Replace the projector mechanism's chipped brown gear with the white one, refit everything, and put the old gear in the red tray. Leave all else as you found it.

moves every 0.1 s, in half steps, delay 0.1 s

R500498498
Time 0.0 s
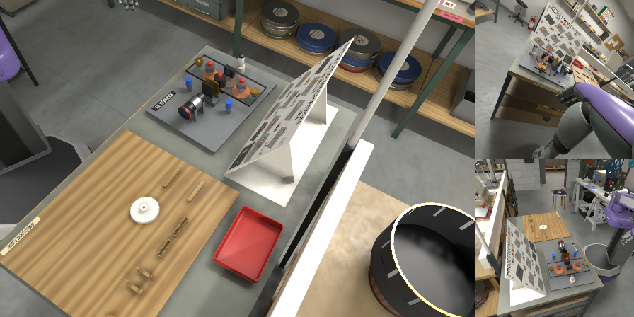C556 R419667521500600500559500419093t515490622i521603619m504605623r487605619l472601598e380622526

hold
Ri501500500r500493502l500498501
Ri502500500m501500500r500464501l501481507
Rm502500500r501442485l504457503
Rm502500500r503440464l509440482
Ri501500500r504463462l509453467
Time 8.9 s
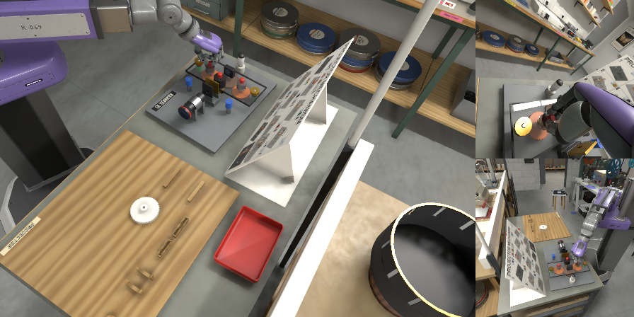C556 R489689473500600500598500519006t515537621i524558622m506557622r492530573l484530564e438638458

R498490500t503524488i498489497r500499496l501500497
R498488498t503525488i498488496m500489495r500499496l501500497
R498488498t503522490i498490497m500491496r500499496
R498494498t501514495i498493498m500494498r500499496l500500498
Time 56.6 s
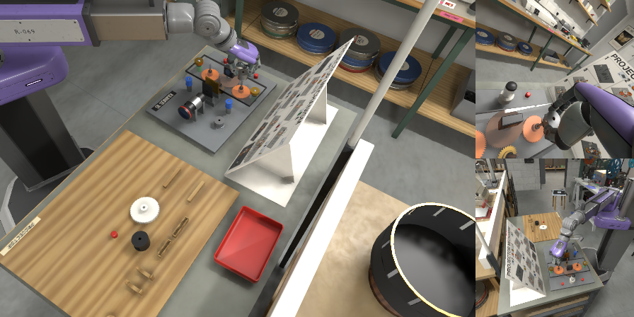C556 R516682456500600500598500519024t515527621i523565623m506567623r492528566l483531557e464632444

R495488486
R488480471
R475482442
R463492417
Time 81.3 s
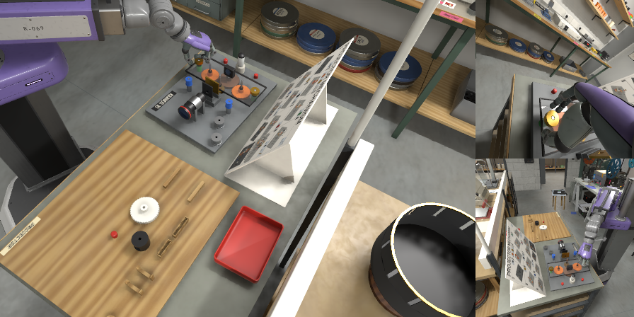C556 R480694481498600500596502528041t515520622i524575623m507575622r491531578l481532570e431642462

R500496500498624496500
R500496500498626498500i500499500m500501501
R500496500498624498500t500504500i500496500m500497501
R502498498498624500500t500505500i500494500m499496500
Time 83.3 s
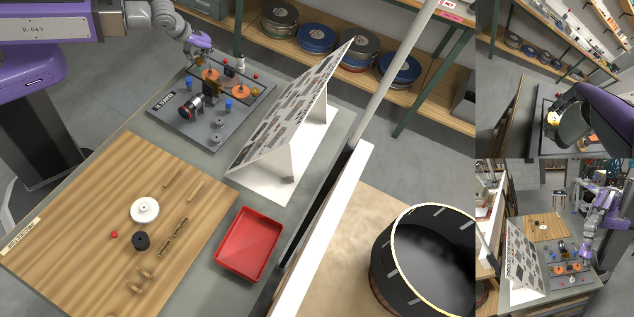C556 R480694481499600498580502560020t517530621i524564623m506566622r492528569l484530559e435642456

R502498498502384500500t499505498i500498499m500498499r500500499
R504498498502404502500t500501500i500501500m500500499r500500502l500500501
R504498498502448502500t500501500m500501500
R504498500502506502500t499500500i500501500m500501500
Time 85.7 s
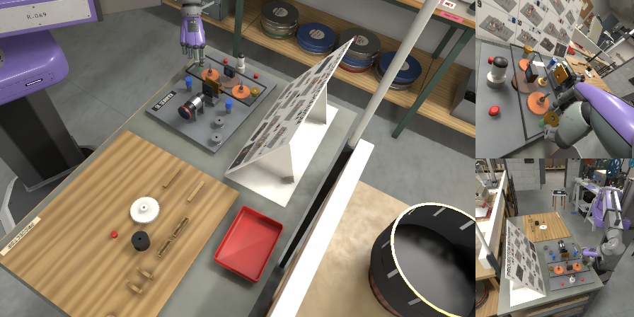C556 R480694481500600500514500401025t515528622i524567623m506567623r491531578l482532570e450642496

Rt501509497r500499496
Rt501511497i500495499m500495498r500499496l502499496
R500498496t501513496i499494499m500493498r500499496l501499496
Rr500499496l501499496
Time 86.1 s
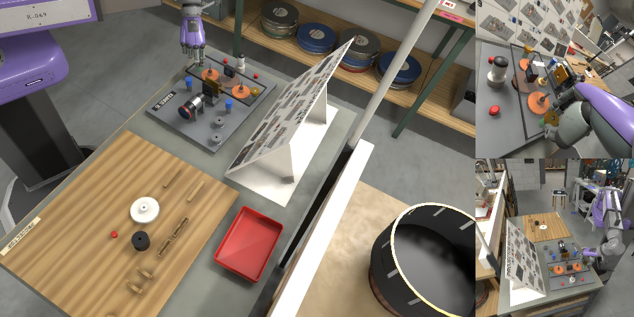C556 R480694481500600500514500401023t515529621i524567623m506566622r492530573l484531564e450642496

Rt502516495i499492499m499492498r500499496l501500497
Rt502519494i499491498m499491497r500499496l501500497
Rt502521493i499490498m500490497r500499496l500500498
R500498496500498500500t502518494i499492498m500492497r500499496l500500498
R500498498500476500500t502516495i499494499m500494498r500500496
R500498498500446500500t502513496i500495499m500495498l500501499
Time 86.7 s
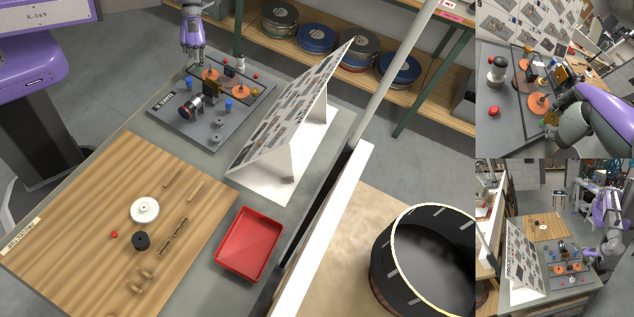C556 R480694481500600500514500401022t515529622i523565623m506565622r492528568l484530559e450642495

R500498498500414500500t502511497i500496499m500496499r500500497l500501499
R500498498502392500500t501510497i500496499m500497499r500500497
R500498498502380500500t501509497i499497499
R500498498502376498500r500501498
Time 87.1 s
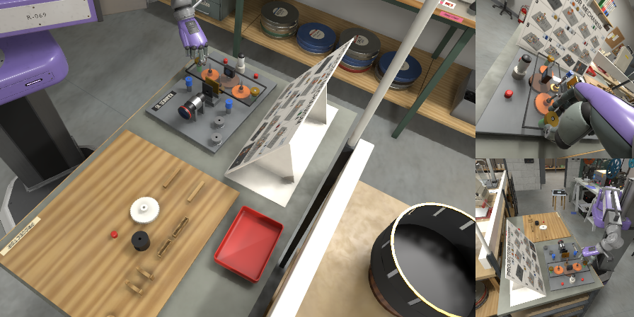C556 R480694481499600500560501420022t515528622i524566623m506565623r492528565l483531557e439642489

R500498498502376498500t501511497i499496499
R498498498502376498500t501516495i500494499m500495498
R500498498502378498500t501520493i499491498m500492497
R502498498504380498500t501520493
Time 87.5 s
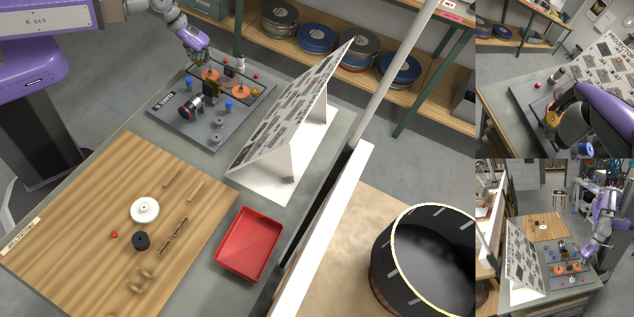C556 R480694481498600499600502490022t516528621i523566623m506565622r492529564l483531556e429641471

R502498498504380500500i499490498m500491497
R502500498504378500500t500518494i499491498m500493498
R502500498504376500500t500517494
R502500498504378502500t500514496i499493499m500495499
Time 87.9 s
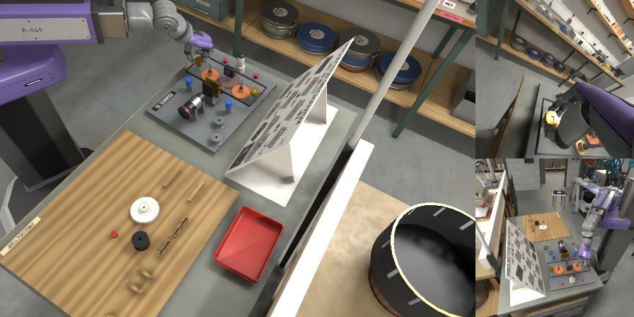C556 R480694481500600498576501566021t516529621i524566623m506564622r492529564l483531556e437642455

R502498498502392502500t500506498i500497499m500498499
R502498498502412502500t500499500i500500499m500500499r500499500
R500498498502466502500i500500499m500501500r500499500
R498498498502522502500t499499500i499500500m500501500r500500499
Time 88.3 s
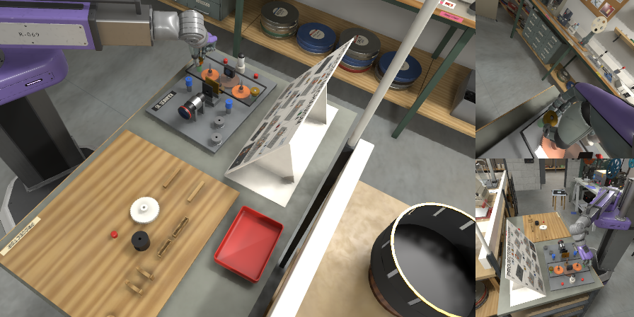C556 R480694480501600499513501599023t517528621i524567623m506565622r492529564l483531556e455642449

R496498498500576502500t499499500m500501500r500501500
R498498500500606502500t500498500i500501500m500502500
R498498502500620500500t500494500i500506500m500507500r500500503l500500502
R498498500500624498500t500493500i500507500m500508500r499499505l499500505
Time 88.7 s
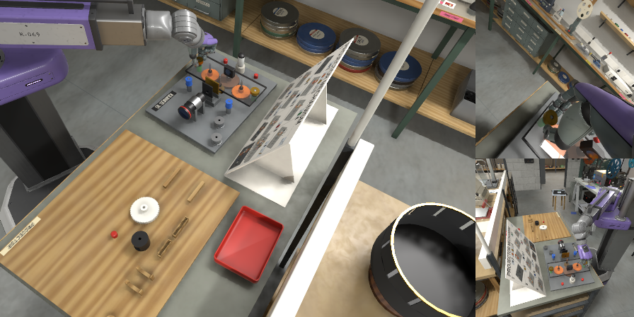C556 R480694480499600499547501588026t516526622i523568623m506567622r493529565l483531557e446642450

R496498500500622498500t499495500i500505500r499502509l499501509
R496498502500620498500r499502508l500500506
R498498502500620498500l500501507
R500498502498622498500r500501504l500501506
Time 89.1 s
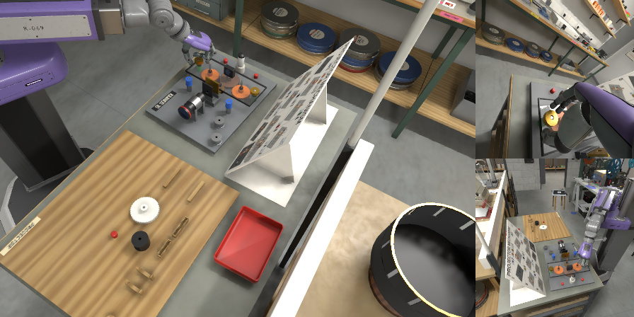C556 R480694480498600500597502525040t515520622i524575623m506574622r492530573l482531564e431642462

R500498500498624498500r500501503l500501502
R500496500498624498500t500501500i500501500l500501503
R500496498496626498500t500504500i500497500m500498500
R502498498496626500500t500505500i500494500m500497500
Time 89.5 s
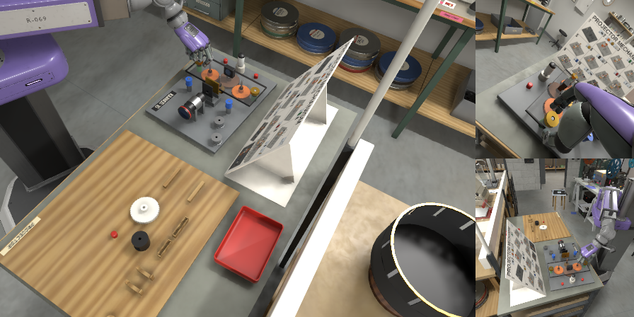C556 R480694481499600501585501447040t515520622i524575623m506574622r492531578l482532569e432642480

R502498500496612500500i500491500
R500498500498592502500t500504500i500497500m500497500
R500498500498540502500i500497500m500497500
R500498498498482502500t500503500i500498500m500497500
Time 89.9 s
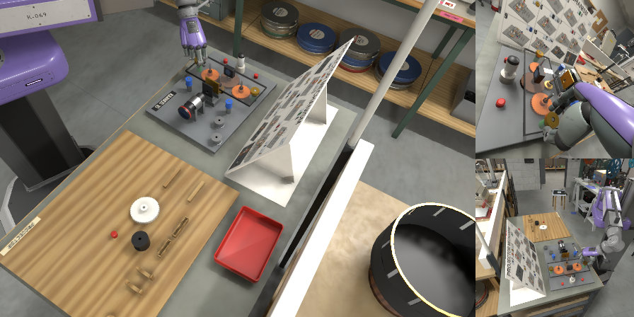C556 R481694481501600500526500404030t515525622i524568623m506571622r492531578l482532570e447642494

R498498498500428502500t500501500i500499500m500499500
R496498498500398500500t500506499i500499500m500499500r500500498l501500500
R496498498500380500500t501514496i499495499m500495499r500499496l501499497
R496498498500378498500t502523492i499491498m500491497l501499496
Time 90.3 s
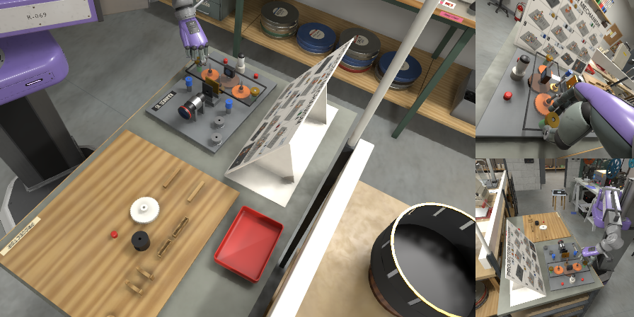C556 R481694481499600500557501418026t516526622i524567623m506568622r492531578l482532570e439642489

R498498498502374500500t501521492i499491498r500499496l501499496
R498498496502374498500t500521492i499490497m499490496r500499496l502499496
R500498496502376498500t499520492m499489496r500499496l501500496
R502498494502380498500r500499496l501500496
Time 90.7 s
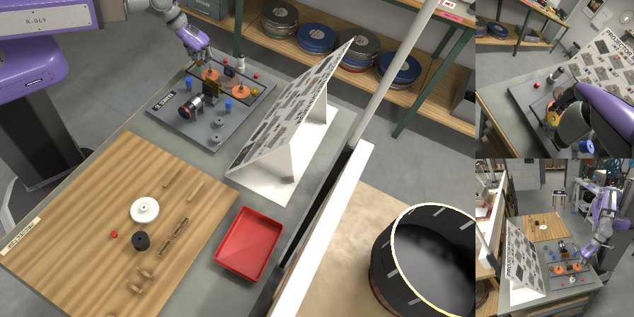C556 R480694481498600499599501486020t518530621i524564622m506566622r492530574l483531565e429641472

R504498494502382500500r500499496l501500496
R504498496504378500500t498521492m500490497r500499496l501500496
R504498496504376500500i498490498m500491497r500499496l500500497
R504498496504374500500t496519493i498491498
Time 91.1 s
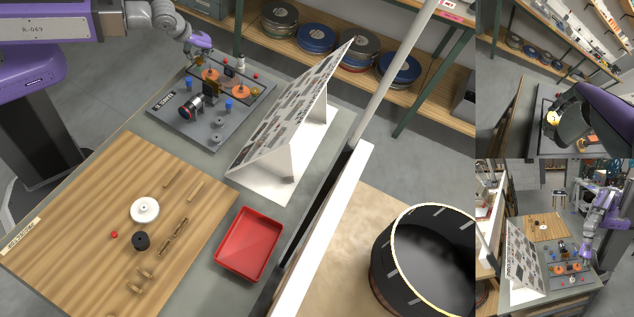C556 R480694481499600498579501562020t519530621i524564622m506565622r492529569l484531559e436642456

R504498496502386502500t498509497i499496499m500496498r500500499
R504498498502404502500t500499500i500500499m500500499r500501502l500500502
R504498498502436502500m500501500
R502498498502468502500t499499500i501500500
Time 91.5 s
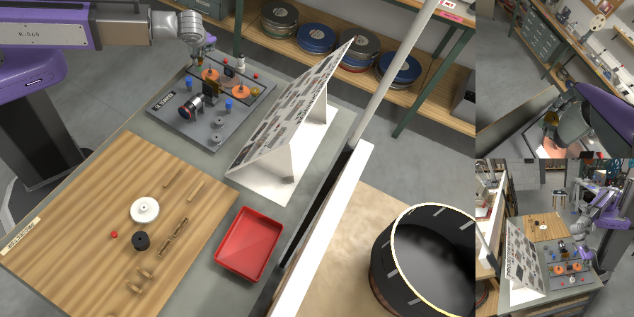C556 R480694480501600499515501599021t520530621i524566622m506566622r492529568l483531558e454642449

R500498498m500501500
Rt499499500i500501500m500502500
Rt498494500i499504500m500505500r500500501l500500501
Rt496491500i499508500m500506501r500501503l500500502
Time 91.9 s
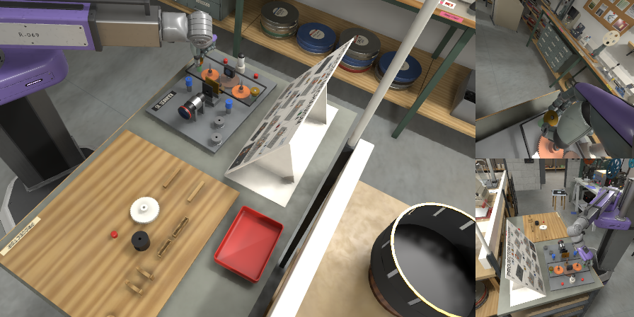C556 R480694480500600500501500600025t520528621i525567622m506567622r492529569l483531559e459642449

Rt496493500i499508500m500505501r500500505l500499506
R498498500t497497500i500504500r499501506l499501508
Rm501502500r499501505l499501507
Rl499502504
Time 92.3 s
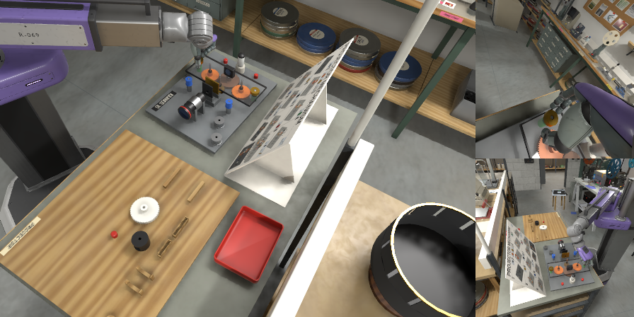C556 R480694480500600500501500600040t516520622i523576622m506573623r492530575l483530565e459642449

R498500500l500501502
Rl500501502
hold
R498498498500506500500
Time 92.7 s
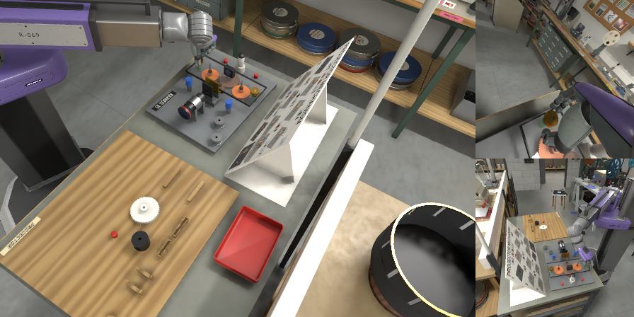C556 R480694481500600500501500600040t515520622i524575622m507575623r491531578l482532569e459642449

R498498498500530500500
R498496498500560500500l500500501
R498498500500590500500
R498498500500612498500
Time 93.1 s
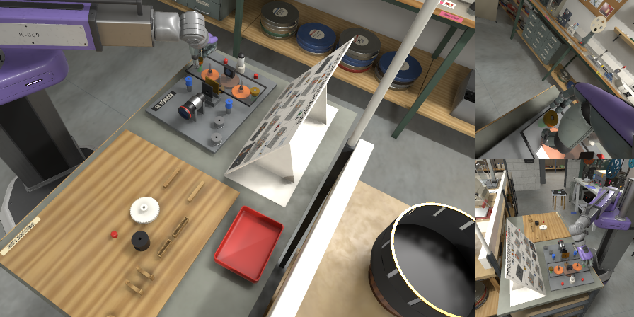C556 R480694480499600500526500596040t515520622i524575622m507575623r491531578l482532570e454642449

R498498500500624498500
R496496500500622498500
R498496500500622498500
R498496500498618496500
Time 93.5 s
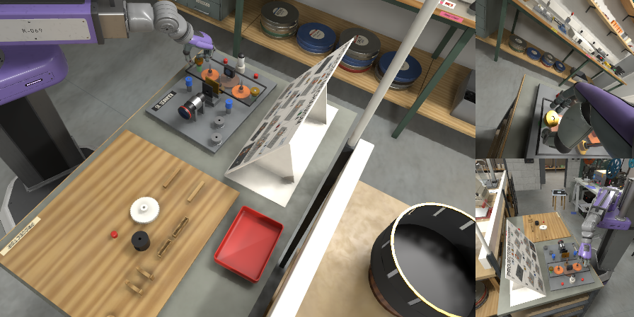C556 R480694481498600500588502548040t515520622i524575622m507575623r491531578l482532570e435642456

R500498502498620496500
R500498502498622498500
R502498500498624498500
R502496498496624498500t500501500m500499500
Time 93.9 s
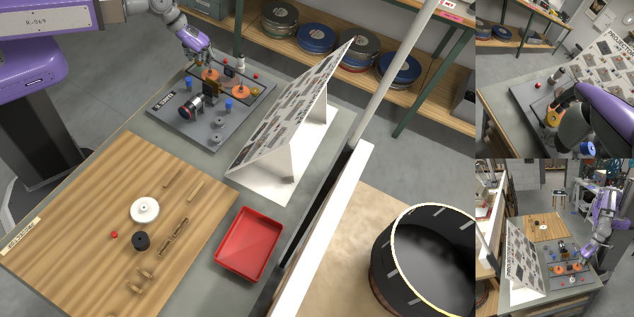C556 R480694481499600501595502469040t515520622i524575622m507575623r491531578l482532570e429642473

R500498498496624498500t500504500i500496500m499496500
R500498498498622500500i500493500
R498498498498606500500t500504500i500492500m500496500
R500496498498580502500t500503500i500498500m500496500
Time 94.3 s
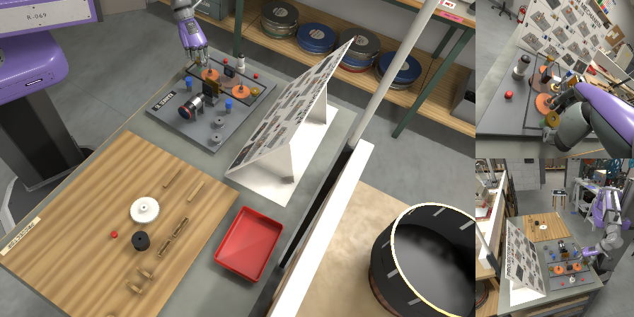C556 R480694481501600501543501410032t515523622i524570623m506571622r491531578l482532570e440642490

R498498500498522502500t500503500i500498500m500496500
R500498500498466502500t499503500i500498500
R496498498498416502500t499504500m500501500
R498498498500392500500t500502499i500501500m500499499
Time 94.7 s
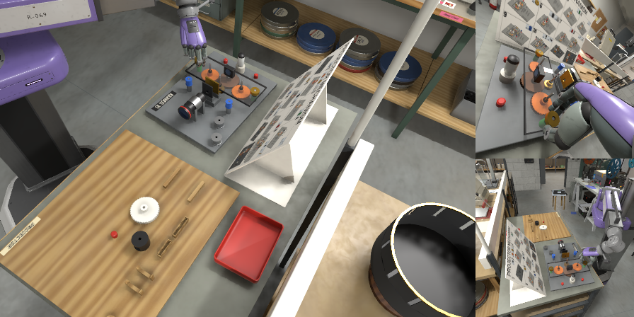C556 R480694481500600500537500407026t515527622i524567623m506568623r491531578l482532570e446642494

R498498498500378500500t501509497i499498499m500495498r500500497l501500498
R498496496502376498500t502517494i499494499m500490497r500499496l502499496
R498496496502376498500t501521492i499491498m500489496r500499496
R500498496502376498500r500499496l502499496
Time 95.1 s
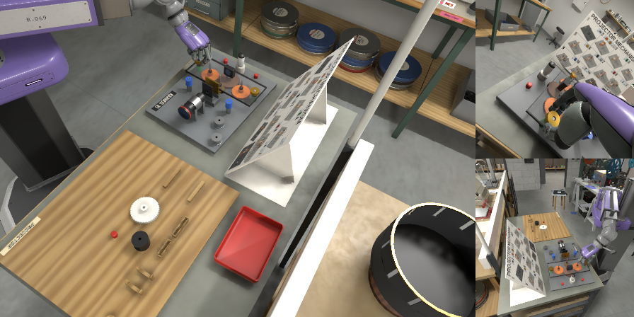C556 R480694481499600500592501462022t517529621i523566622m506566622r491530576l483531567e432642480

R500498496502378498500t500520493i499491498m499488496r500499496l501500496
R502496496502380500500i499492498r500499496l501499496
R502498496502380500500r500499496l501500496
R502498498504378500500t499520492m500489496r500499496l501500497
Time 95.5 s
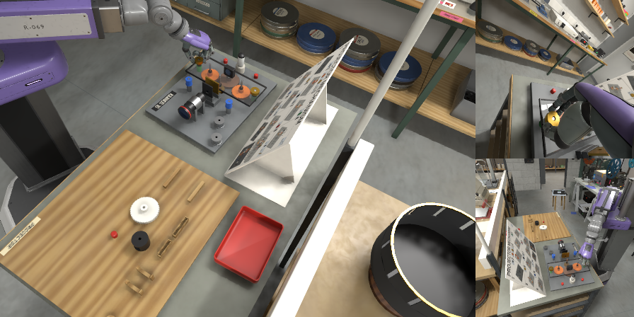C556 R480694481499600498591502542021t518529621i524565622m505565622r491529571l483530562e431641462

R502498498504376500500r500499496l500500497
R504498498504378500500t499517494i499494499m500492497
R504498498504394502500t499507498i500498500m500497499r500501500l500500501
R504498498502418502500t499500500i500501500m500501500r500501502
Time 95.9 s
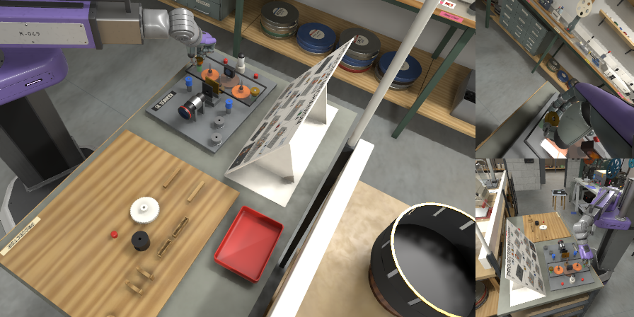C556 R480694481501600499532501595021t519529621i524565622m506565622r492528568l483530558e447642451

R504498498502472502500t499500500
R502498498502530502500t498500500i500501500m500501500r500500501
R500498498500580502500t498500500m500501500
R498498498500606500500t499498500i500502500m500503500
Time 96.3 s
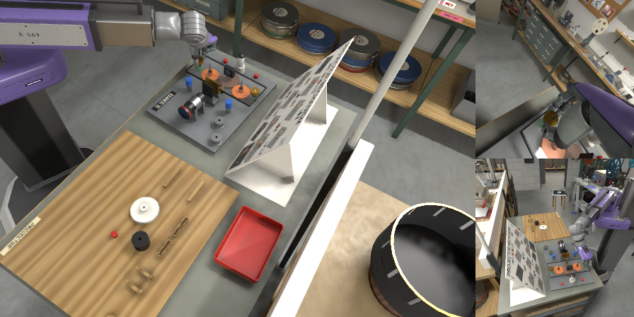C556 R480694480500600500524500597025t519527622i524567622m506566622r492529570l483530560e454642449

R498498500500620498500t499493500i500507500m500507500r500500502l500500502
R498498500500624498500t498492500i499509500r500501503l499501505
R498498500500620498500t498495500i500506500m500505500r500501503
R498498500500620498500i500502500r500501503l500500503
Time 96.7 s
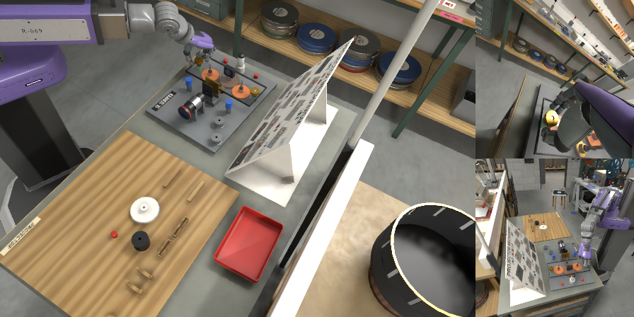C556 R480694480498600500586501551039t517520622i524575623m506573622r492530573l483531563e436642455

R498498500498620498500t499500500i500499500r500501503l500500505
R498496500498622498500r500501503
R500496500496624498500r500501503
R500498500496624498500t499501500i500501500l500502503
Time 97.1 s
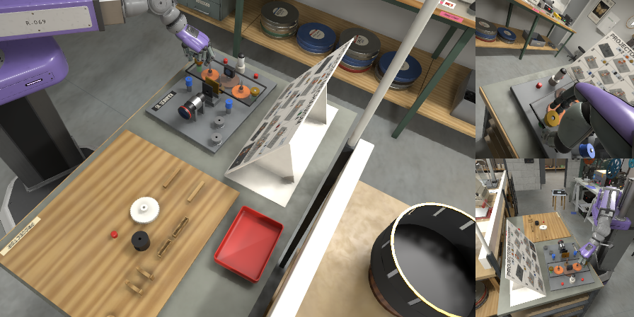C556 R480694481499600501596502473040t516520622i524575623m506575622r492531577l482531568e429642471

R502498500496624498500t499504500i500498500m501497500
R500498498498624500500i500494501m501495501l500501502
R500496498498610500500t500504500i500491500m500497500
R498496500498592502500t500504500i500496500m500496500
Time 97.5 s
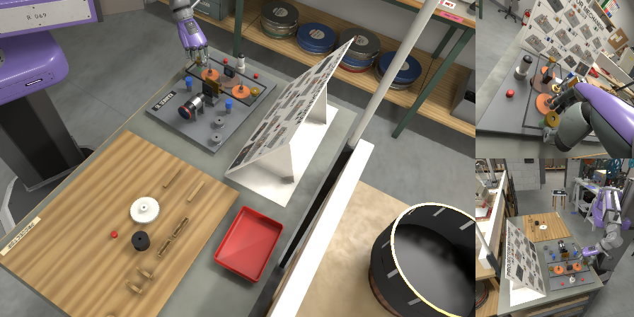C556 R480694481501600501546501411033t515523622i524571623m507571623r492531578l482532570e439642489

R498498500496558502500i500497499m500496500
Rt500503500i500499500
Rt501500500i500499500m500501500
R500498498500500502500t501506498i499496499m500498499r500499498l500500499
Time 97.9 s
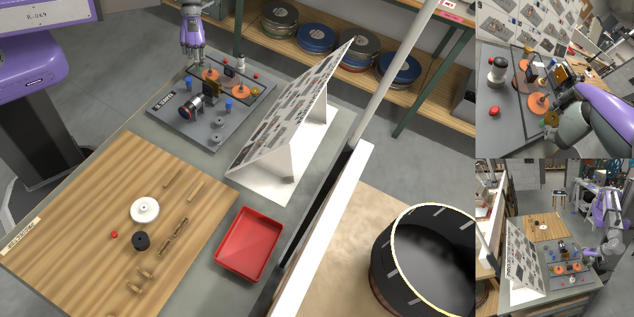C556 R480694481501600500514500401026t515527622i524568623m506568623r492531578l482532570e450642496

Rt501514495i499492498m499494497r500499496l501499497
R500498498500490500500t502518494i499490498m499491497l501499496
R498496500500464500500i499490498r500499496l502499496
R498496498502434500500t502518494i499489498m500492498r500499496l502499496
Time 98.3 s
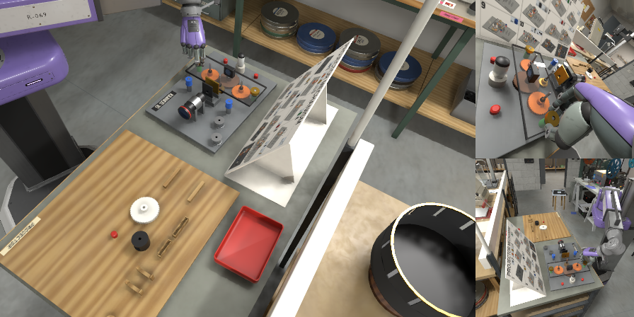C556 R480694481500600500518500402022t515529621i524566623m506566622r492530575l483531567e450642496

R498496498502404500500i498488497m500491497r500499496l501500496
R498496498500386500500t502520493i498487497m500490497r500499496l501499496
R498496498500376500500i498488497r500499496l500500496
R498498498502376498500t501519493i498489497m501492497r500499496
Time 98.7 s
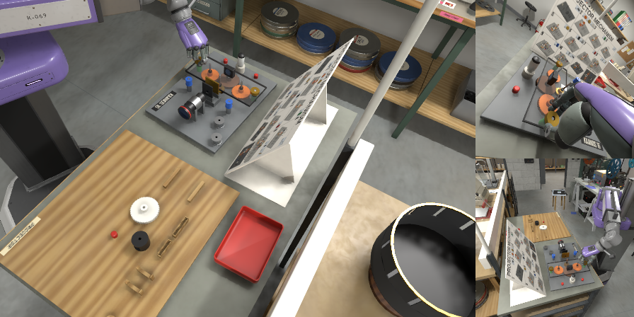C556 R480694481499600500574501433021t516530621i524565623m505566622r492529571l484530561e437642487

R498498496502378498500t501516494i498491497m501493497r500499496l500500498
R498498496502378498500t500514495i498492498m501494498r500499496l500500498
R500498498502380500500t500513496m500494498r500500496
R500498498504380500500t500516494i498490498m500492497l500501499
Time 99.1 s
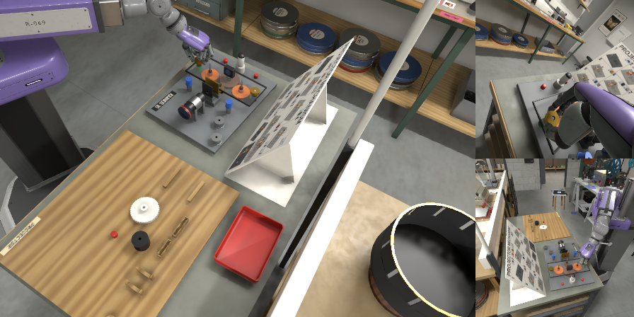C556 R480694481499600499600501509021t516530621i524566623m506566622r492528567l483530558e429641469

R502498498504380500500
R502500498504378500500t500515495m500493498r500501498
R502500498502376500500i499491498r500501498
R502500498502382500500t500510497i499494499m500496499r500500499
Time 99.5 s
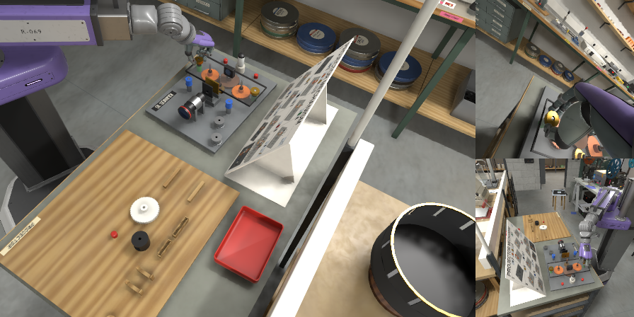C556 R480694481500600499562501578021t516529621i524565623m506565622r492529565l483531557e438641454

R502500498504396502500t500503500i500499500m500499500r500499500
R502498498504430502500t499500500i500501500m500501500r500499501
R502500500502486502500t499500500m500501500
R500500500500538502500t499500500i499501500m500502500
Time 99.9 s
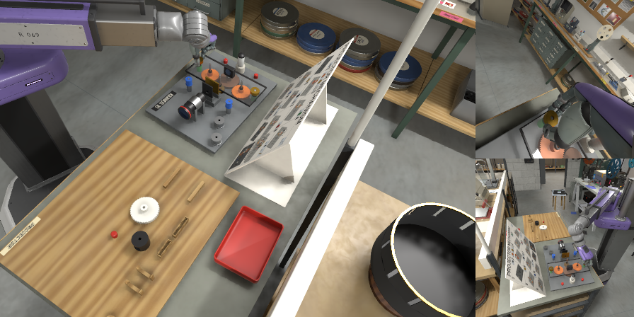C556 R480694480501600500508500600024t517528622i524567623m505566622r492528565l483531557e456642449

R498498500500578502500t499499500m500502500
R496498500500598502500t499497499i499503500m500504500
R496498500500608500500t500493499i500507500m500507500r499501504l500499504
R496498500500608498500t500493500r499501506l499500504
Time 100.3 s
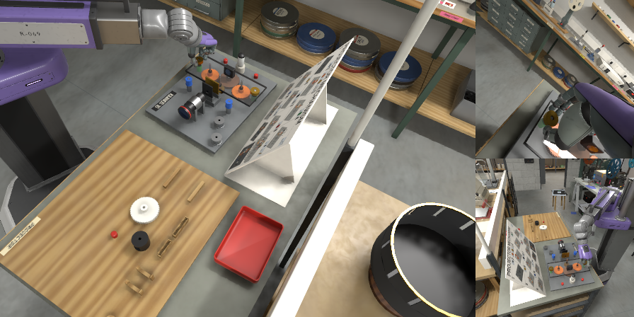C556 R480694480499600500556501583030t515525621i523569623m505570622r492528566l483531557e446642451

R498496502500608498500t500496501m501504501l499501507
R498496502500606498500r500503506l500500505
R498498502500608498500m501501500r500502506l500501507
R498498500498608498500t500504500i500496500m500497500r500502505l500501507
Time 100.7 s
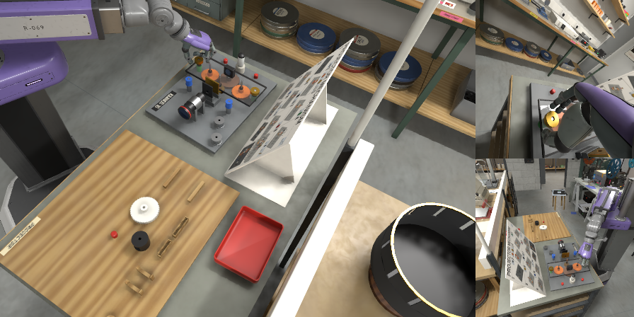C556 R480694481499600500597501525040t515520622i523575623m506575623r492530574l482531564e432641461

R500498500498608498500t500506500i500494500m500494500
R502498500498604498500i500494500
R500498500498590498500t500505500i500495500m500494500
R500498498498562500500t500504500
